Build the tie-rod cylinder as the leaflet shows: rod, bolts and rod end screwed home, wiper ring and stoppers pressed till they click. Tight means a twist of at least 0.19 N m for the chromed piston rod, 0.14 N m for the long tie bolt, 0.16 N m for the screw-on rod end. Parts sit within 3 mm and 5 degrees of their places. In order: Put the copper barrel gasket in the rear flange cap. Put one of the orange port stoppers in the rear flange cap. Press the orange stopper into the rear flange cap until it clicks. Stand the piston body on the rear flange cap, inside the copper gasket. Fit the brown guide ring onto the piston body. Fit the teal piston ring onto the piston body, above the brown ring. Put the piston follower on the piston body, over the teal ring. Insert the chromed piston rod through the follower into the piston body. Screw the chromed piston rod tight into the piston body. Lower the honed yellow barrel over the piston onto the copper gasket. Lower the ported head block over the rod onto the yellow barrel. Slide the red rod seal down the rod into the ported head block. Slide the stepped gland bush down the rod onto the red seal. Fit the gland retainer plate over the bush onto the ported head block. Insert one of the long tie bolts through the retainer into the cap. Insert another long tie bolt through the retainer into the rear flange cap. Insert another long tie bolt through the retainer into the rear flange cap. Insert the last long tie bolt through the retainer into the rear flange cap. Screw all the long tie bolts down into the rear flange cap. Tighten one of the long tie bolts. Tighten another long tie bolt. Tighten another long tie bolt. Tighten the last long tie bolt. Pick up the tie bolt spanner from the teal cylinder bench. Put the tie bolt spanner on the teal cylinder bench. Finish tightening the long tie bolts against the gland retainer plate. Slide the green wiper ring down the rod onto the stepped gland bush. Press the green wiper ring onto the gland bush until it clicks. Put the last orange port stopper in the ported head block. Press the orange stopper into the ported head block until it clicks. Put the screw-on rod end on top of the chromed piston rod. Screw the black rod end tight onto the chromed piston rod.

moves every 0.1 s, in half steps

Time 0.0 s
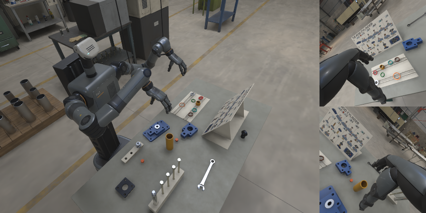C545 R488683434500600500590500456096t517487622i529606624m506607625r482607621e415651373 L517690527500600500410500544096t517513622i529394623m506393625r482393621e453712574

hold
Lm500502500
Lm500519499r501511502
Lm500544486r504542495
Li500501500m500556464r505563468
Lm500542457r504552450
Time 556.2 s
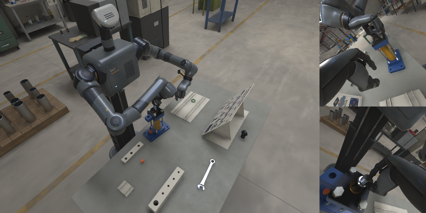C545 R480710463495600505438493578004t516531623i525559625m506545563r486543557e435665386 L520717485486596476548528583013t516475623i525433625m506456575r487460567e482678580

R498498500t501503499i500497499
Rt500499500i500501500
R500498500t500499500
R500496500t500499500i500502500
R500490500t500498500i500502500
R500470500t501495500i501506500m500500502r500499501
R506446497498500500500m500499506r500499505
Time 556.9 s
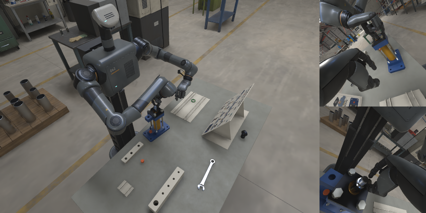C545 R480707463494600505438493578009t516528624i525563625m506545563r486543557e436664386 L520717485486596476548528583013t516475623i525433625m506456575r487460567e482678580

R523432483494498501500t501498500m500500506r500497507
R545430469492496502500m500500506r500498507
R567452456492496502500i500501500m500500506r500499505
R581480447494498501500r500500503e539462521
R585504443494498501500m500499503
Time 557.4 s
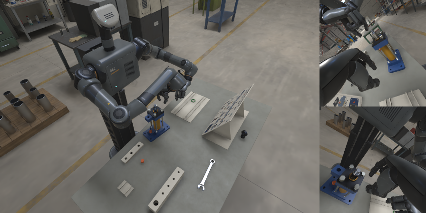C545 R494693454494600499437497577013t517526624i525567625m506544573r487540566e444654388 L520717485486596476548528583013t516475623i525433625m506456575r487460567e482678580

R579520446492498500500r500500501
R552536465494498499500m500500501
R523544483496498499500
R507532495496498499500
hold
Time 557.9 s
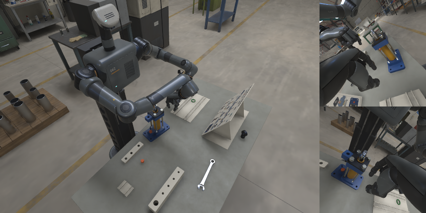C545 R506701446493600495435500576013t517526624i525567625m506544575r487540567e449653395 L520717485486596476548528583013t516475623i525433625m506456575r487460567e482678580

hold
hold
Rt500499501i500502501m500500501
Rt500491501i501511502m500501511r500499505
Rt500477502i502523502m500510531r500501524
Rt500468499i503533499m500538546r499527549
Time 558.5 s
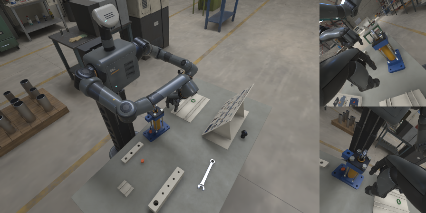C545 R506701446494600494435500576028t517517625i526578627m506544588r487538574e450653395 L520717485486596476548528583013t516475623i525433625m506456575r487460567e482678580

Rt500470497m500560537r496554549
Ri502516496m500553518r495564528
Rm500526502r497537508
Rm500510499r498517498
Rr499508498
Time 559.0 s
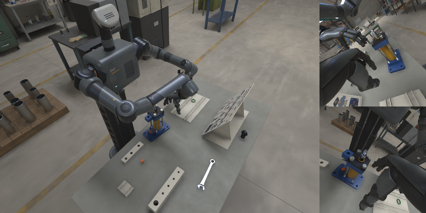C545 R506701446494600494435500576096t517488622i529605623m506604625r483600623e449653395 L520717485486596476548528583013t516475623i525433625m506456575r487460567e482678580

hold
hold
Rr500501500
hold
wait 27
R500510498t500507502i499493502m500495500r500495500
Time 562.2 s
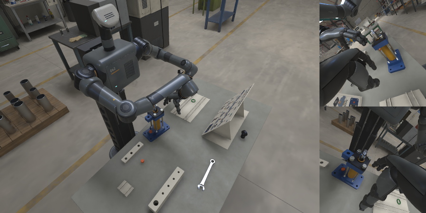C545 R506702446494600494435500576096t517487622i529606623m506607625r482607621e449653395 L520717485486596476548528583013t516475623i525433625m506456575r487460567e482678580

R501522496500502500500
R499532496r500495500
R496536499i500499500m500501500r500496500
R492532500t500505501i500498500m500499500
R486524492t500501500i500499500m500498500
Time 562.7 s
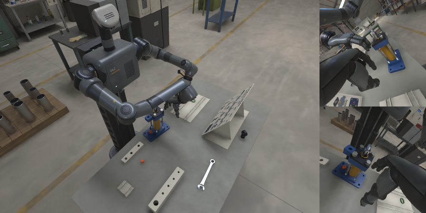C545 R505709445493600494436500577090t517494624i528599625m506603625r483600621e448657395 L520717485486596476548528583013t516475623i525433625m506456575r487460567e482678580

R461514469t500502500m500499500e464506462
R434504446t500506501i500497501m500499500e439504437
R414502433t500499500i500504499e423504429
R400502426i501506499m500499500e413502431
R393502423501494504500t500496499i501509498e413498440
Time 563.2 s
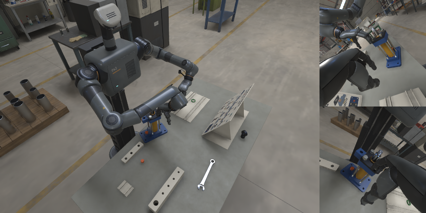C545 R489711431494600495438501578082t517496624i528598625m506591625r483599621e433658380 L521718486486596476548528583013t516475623i525433625m506456575r487460567e481678580

R403504429501494504500i500503499 L489494494
R463504466m500510500
R530504506i500499500m500503499
R578500544r500505499 L505502507
R593500568m500499500r500502500
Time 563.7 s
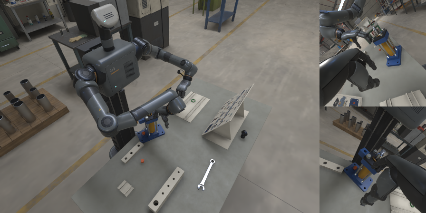C545 R491711429493600495437499577088t517495624i528599624m506599624r483600621e430658379 L519717485486596476549527583013t516475623i525433625m506456575r487460567e482678580

R588500577 L503502504
R577498571r500499500
R548498558
R515498538e523492522 L498498498
R475500495
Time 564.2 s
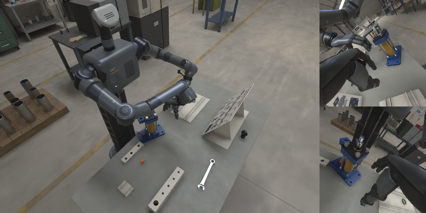C545 R504711444492600495436499577088t517495624i528599624m506599625r483599621e447657394 L520717486486596476548528583013t516475623i525433625m506456575r487460567e482678580

R440500453
R418500432
R413498431
R416500433
R421502440i501508499e421492452
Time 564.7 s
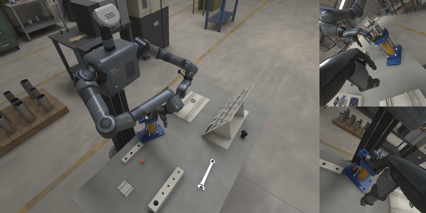C545 R484711426494600495437500578084t517495624i528598625m506594625r483598621e428658377 L520718485486596476548528583013t516475623i525433625m506456575r487460567e482678580

R465504468i500502500m500509500
R525502503
R569500540m500501500r499505499
R588500564
R591502578r500501500
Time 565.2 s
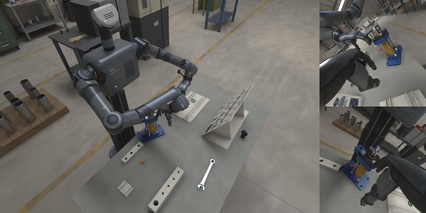C545 R493711431493600495436499577088t517495624i528599625m506599625r483599621e435658382 L519717485486596476549527583013t516475623i525433625m506456575r487460567e482678580

R582500574
R550498558e555490552
R515498536r500499500
R472498493
R438500455 L500500498
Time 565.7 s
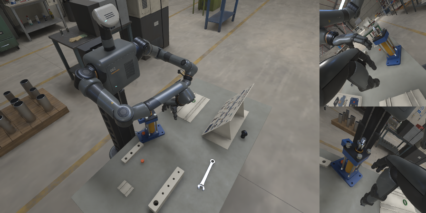C545 R502711443493600494436500577088t517495624i528599625m506599625r483599621e445657392 L520717486486596476548528583013t516475623i525433625m506456575r487460567e482678580

R420500434
R413500431
R414500433e413494440
R419502440i501508498
R457506459
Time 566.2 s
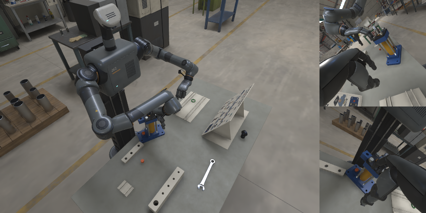C545 R482711424494600495438500578087t517495624i528599625m506597625r483594621e424657374 L520718486486596476548528583013t516475623i525433625m506456575r487460567e482678580

R522502498i500501500m500506499
R566500538m500501499r500505500
R590500566r500502500
R593502578m500502500
R580500574e581490570
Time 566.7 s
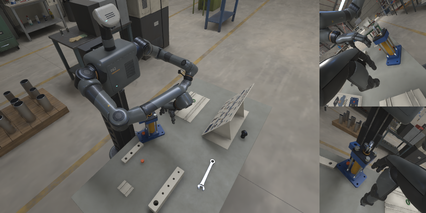C545 R500711437492600495436499577088t517495624i528599625m506599624r483599621e440658386 L520718486486596476548528583013t516475623i525433625m506456575r487460567e482678580

R550498558
R524498538
R510498518
R503500506
hold
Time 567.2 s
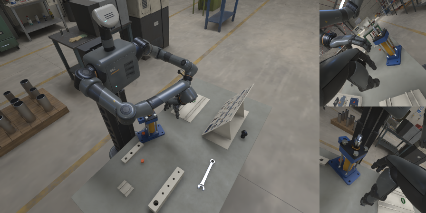C545 R505711445493600495436500577088t517495624i528599625m506600624r483599621e448657395 L520717485486596476548528583013t516475623i525433625m506456575r487460567e482678580

hold
L483510497503492504500t500504500i500496500
L464524495506486509500t500509500i501491500
L450536495509480515500t500514500i501486500
L442542493512476518500t500517500i501483500
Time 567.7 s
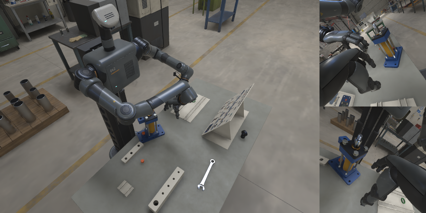C545 R505711445493600495436500577088t517495624i528599625m506600624r483599621e448657395 L511723484481596479536526590029t516485624i526422625m506456575r487460567e477678582

L437544492514474520500t501518500i502482500
L437544492514472518500t501519500i502482500
L439544489514472518500t500518499i501484500
L442542487512474520500i501489500
L450540483512474520500
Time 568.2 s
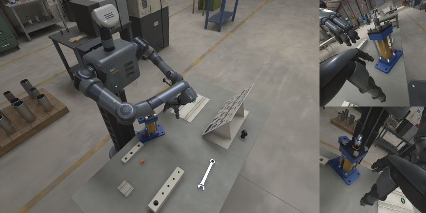C545 R505711445493600495436500577088t517495624i528599625m506600624r483599621e448657395 L495735481467593485507519598067t517510623i529397624m506456575r487460567e467679584

L455536480512474518500
L461534475510474520500
L466532470510472520500e467528478
L473528465508472521500
L478524461508474521500
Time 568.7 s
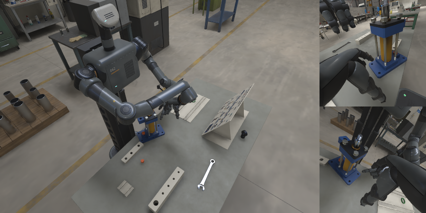C545 R505711445493600495436500577088t517495624i528599625m506600624r483599621e448657395 L485743473453586483479508597068t516511622i529396624m506456575r487460567e459686579

L485522456508474521500
L492518449506474521500
L500514445504474522500
L505510442504474520500
L509506449503478516500
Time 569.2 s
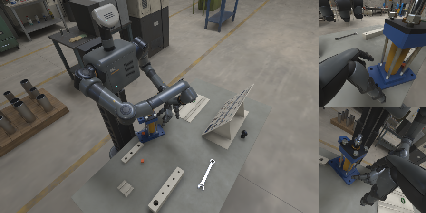C545 R505711445493600495436500577088t517495624i528599625m506600624r483599621e448657395 L484747458441577474456496590068t516511622i529396624m506456575r487460567e455696568

L509502462502484512500
L506500480501492506500
hold
L500500500
hold
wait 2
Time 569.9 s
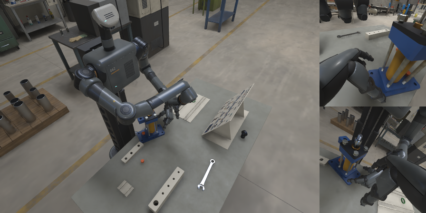C545 R505711445493600495436500577088t517495624i528599625m506600624r483599621e448657395 L485747454439574472452494587068t516511622i529396624m506456575r487460567e455698563

hold
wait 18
L495506497
L488514492500498500500
L486516491
L484516491
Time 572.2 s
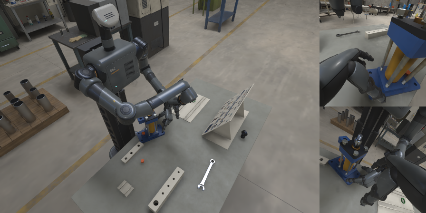C545 R505711445493600495436500577088t517495624i528599625m506600624r483599621e448657395 L483750453440574471451494587068t516511622i529396624m506456575r487460567e454699562

L484518491
L482522493
L482522491
L482522491
L484518493
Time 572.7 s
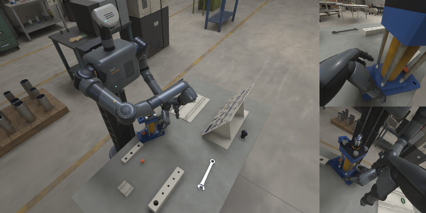C545 R505711445493600495436500577088t517495624i528599625m506600624r483599621e448657395 L479755450440574471451494587068t516511622i529396624m506456575r487460567e452700560

L487516494
L489514496
L491508498
L496504499
hold
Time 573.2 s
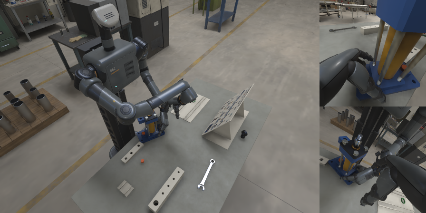C545 R505711445493600495436500577088t517495624i528599625m506600624r483599621e448657395 L476758449440574471451494587068t516511622i529396624m506456575r487460567e450700559

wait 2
Lt500492501i499507501
Lt500491501i499509501
Lt500492501
Lt500495500i499505500
Lt501500500i499505500
Lt500497501i500503501
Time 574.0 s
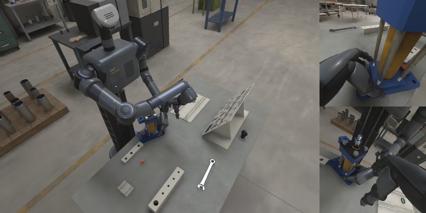C545 R505711445493600495436500577088t517495624i528599625m506600624r483599621e448657395 L476758449440574471451494587056t517504623i528406625m506456575r487460567e450700559

Lt501483501i499516501m500500498r500500498
Lt501468500i498529499m500500497r500500497
Lt502462498i497535497m500500497
Li497535497m500500497r500500497
Li497536496m500500497r500500497
Li497536496m500500497
Lm500500497r500500497
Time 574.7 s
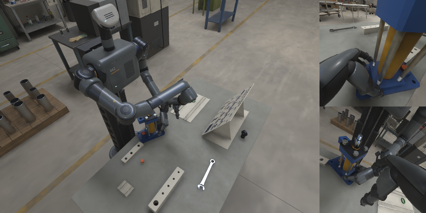C545 R505711445493600495436500577088t517495624i528599625m506600624r483599621e448657395 L476758449440574471451494587052t516500624i528407625m506456568r487460561e450700559

hold
Lm500500497r500499497
R500498500
R504496499 L502500502500498500500m500500497r500499498
R508494498 L505500505500496500500e488498500
R510490498 L510500510500494500500
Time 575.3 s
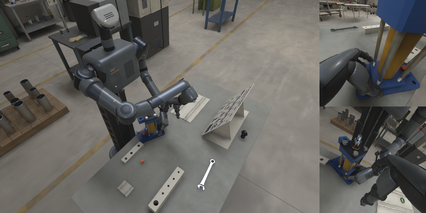C545 R506710444493600495436500577088t517495624i528599625m506600624r483599621e449656395 L476758449440574470449493586052t515500624i528407625m506456564r487459557e449700559

R511488496 L515500515500490498500t504464498m500499499r500499499
R512490498 L523500522500484498500
R510492500 L528500527500480500500
R509494504 L531500533500480500500
R507496505 L519498523498482500500t503465494i498529493
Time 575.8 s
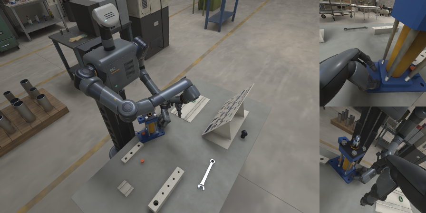C545 R508708444493600495436500577088t517495624i528599625m506600624r483599621e450655397 L481758454445574462438494578013t516476624i525438623m506455564r486458556e443698562

R501498496 L515500513500482500500t503470489i498521491
L512500512500482500500t502478491i499518492
R498500498 L493500493500506500500
Lt503484493i499514493
Lt503483492i499516492
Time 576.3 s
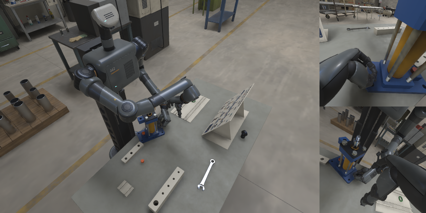C545 R509708444493600495436500577088t517495624i528599625m506600624r483599621e450655397 L482758455446574460435494576000t517458619i524449619m506455564r486458556e441697562

Lt503482492
Lt504481492i499517492
R498500500 Lt501506504i501491505m500501511r500502510
Lt501504504i501493505
Lt501503503i501495503
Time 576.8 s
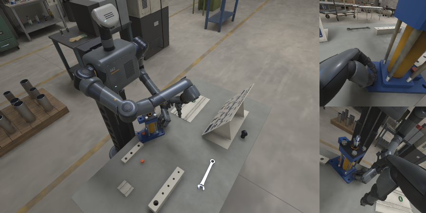C545 R509708444493600495436500577088t517495624i528599625m506600624r483599621e450655397 L482758455446574460435494576000t517461623i524443624m506457573r487460565e441697562

Lt500498501i500501501r500500503
R497498496 L502496502t500506500i500497500
R483496485500508500500 L514480509t500512500i501491500
R464494472500518500500 L526462519t500514500i501489500
R447492459500526500500 L533444524501506496500
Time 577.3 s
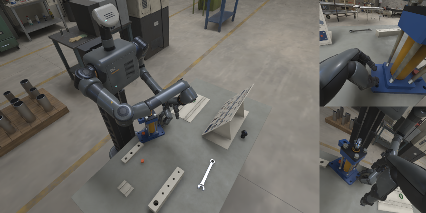C545 R504707440493600495443500582088t517495624i528599625m506600624r483599621e446656392 L486753458446574460435494576010t517472623i525435625m506456574r487460567e443696564

R438490451500532500500 L533436522502516489500
R445492456500528500500 L523446512501524485500
R459494469500520500500 L515460505499528484500
R479496486500510502500 L516466507497530482500e547492513
L520470510495530483500
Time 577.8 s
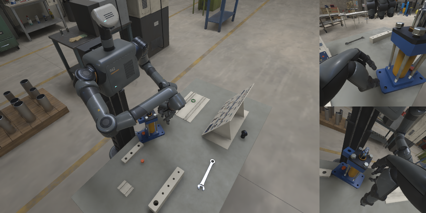C545 R493705431492600496460500592088t517495624i528599625m506600624r483599621e430658378 L492740462451582472455503589013t517474623i525433625m506456574r487460567e455693571

L523474512491530483500
L525474512491528483500
L525474512491528483500
R500500498 L525476512491530483500
L525476513491530483500
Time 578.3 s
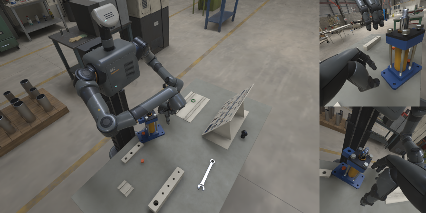C545 R493705431492600496459500591088t517495624i528599625m506600624r483599621e430658378 L499734466458588478483516597013t517475623i525433625m506456574r487460567e468689574

L525476513491530483500
L525476515491530483500
L525474513491528483500
L525474513491528483500
L525476513491530483500
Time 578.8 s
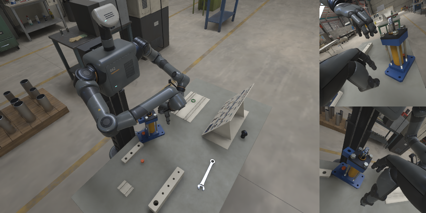C545 R493705431492600496459500591088t517495624i528599625m506600624r483599621e430658378 L505728469466592480510525596013t517475623i525433625m506456574r487460567e477685575

L525476513491530483500
L525476513491530483500
L523476514493530483500
L523476514493528483500
L525476515491528483500
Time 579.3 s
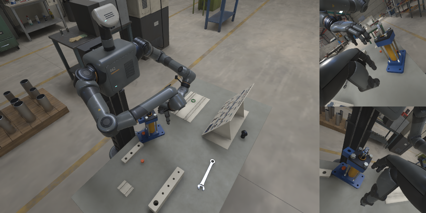C545 R493705431492600496459500591088t517495624i528599625m506600624r483599621e430658378 L513721474478595480544528586013t517475623i525433625m506456574r487460567e485682575

L523478514491528483500
L518482511493524487500
L514486509496516491500
L507492505497508494500
hold
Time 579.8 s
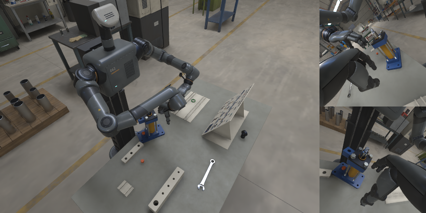C545 R493705431492600496459500591088t517495624i528599625m506600624r483599621e430658378 L517717476484596478559527576013t517475623i525433625m506456574r487460567e489681574

hold
hold
L500500500
R500508498
R497520494502502500500e493502497
R495526493
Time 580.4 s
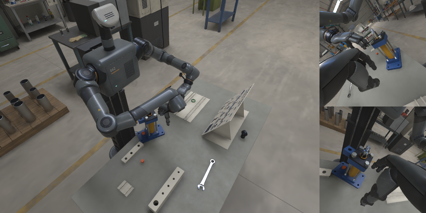C545 R493707431492600497460500592088t517495624i528599625m506600624r483599621e429658378 L517717476484596478559527576013t517475623i525433625m506456574r487460567e489681574

R493520493500502500500
R471514487
R436506476
R410500465
R397500461
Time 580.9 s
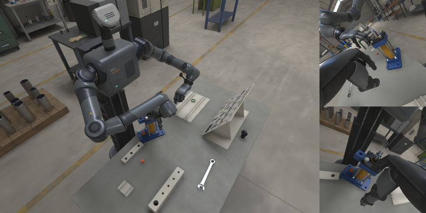C545 R479710424493600497461500592087t517495624i528599625m506597625r483599621e417659372 L517717476483596478559528576013t517475623i525433625m506456574r487460567e489680574

R391502462
R395500463e399474473
R433500472
R503502485r500501500
R564500504r500503500
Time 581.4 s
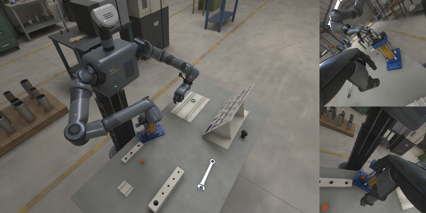C545 R465710416492600497461500592088t517495624i528599625m506599624r483599621e399655367 L516717476484596478559527576013t517475623i525433625m506456574r487460567e489681574

R595500526r500501500
R604500541
R603500545r500499500
R580498544
R550498537
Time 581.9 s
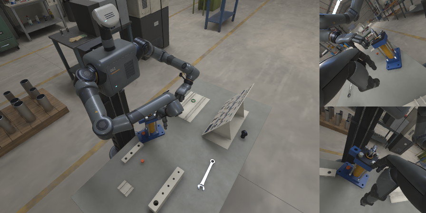C545 R490710428491600497460499592088t517495624i528599625m506599624r483599621e425659376 L517717476484596478559527576013t517475623i525433625m506456574r487460567e489681574

R523498524
hold
R500500500 L500500498
hold
R500500500
R500500502
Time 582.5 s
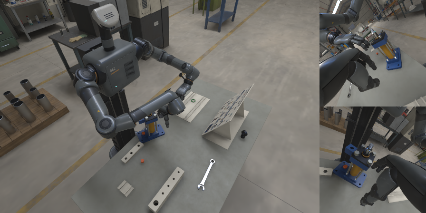C545 R492710429492600497461500592088t517495624i528599625m506599624r483599621e428660378 L517717476484596478559527576013t517475623i525433625m506456574r487460567e489681573

R498500502
R475500495
R437500478e441492467
R410500465
R395500461
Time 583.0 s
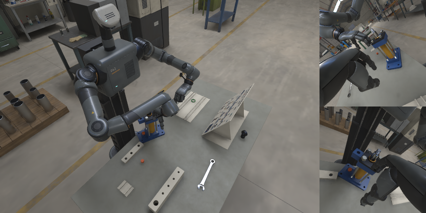C545 R482710425493600497461500592085t517495624i528598625m506595625r483599621e417658372 L517717476483596478559528576013t517475623i525433625m506456574r487460567e489681574

R391502462
R395502463
R433502472
R504502487
R564500506r500504499
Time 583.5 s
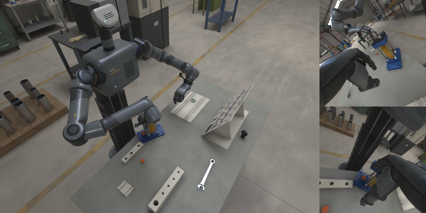C545 R462711417492600497461500592088t517495624i528599625m506599624r483597622e399656367 L517717476484596478559527576013t517475623i525433625m506456574r487460567e489681573

R594500524r500501500 L504502501
R603500539e603510529
R603498545e603504537
R580498544e583502537
R546498538
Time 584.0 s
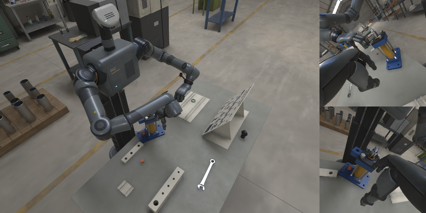C545 R489710427491600497460499592088t517495624i528599625m506599624r483599621e425659376 L517717476484596478559527576013t517475623i525433625m506456574r487460567e489681574

R499500516
R446500486
R412500464
R395500461
R391502464
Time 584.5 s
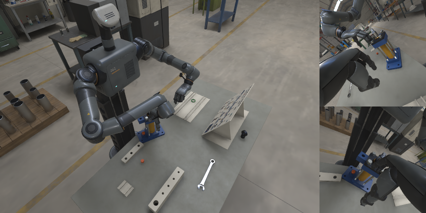C545 R478710424492600497461500592087t517495624i528598625m506597625r483598621e411658370 L517717476483596478559528576013t517475623i525433625m506456574r487460567e489681574

R395500463r500502499 L498498500
R413498470e415472482 L500500502
R439496479
R462494501r500503500 L498498502
R473496530
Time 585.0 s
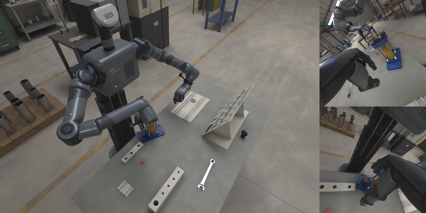C545 R456709417492600497461500592088t517495624i528599625m506599624r483599621e392653366 L517717476484596478559527576013t517475623i525433625m506456574r487460567e489681574

R477498551
R477500561
R477500558
R479498547
R490502534
